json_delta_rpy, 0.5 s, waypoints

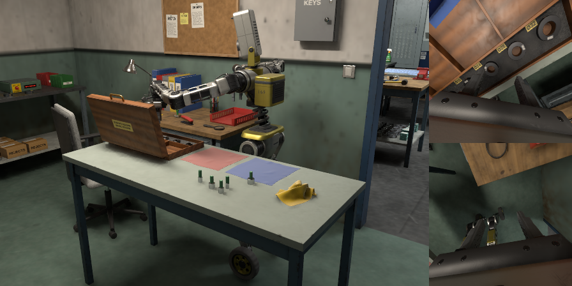R 358 -297 172, 0 1 -100, -9 -100 -1, 68. L 491 337 130, 0 1 -100, 64 -77 0, 63. Base. Camera -1114 1870 680, 58 -75 -30, -79 -61 -1

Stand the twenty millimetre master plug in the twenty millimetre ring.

{"right": {"position": {"x": 0.1, "y": 0.0, "z": 0.0}}, "left": {"position": {"x": -133.0, "y": 2.8, "z": 11.0}, "rotation": {"roll": -0.2, "pitch": 0.4, "yaw": -4.1}}}
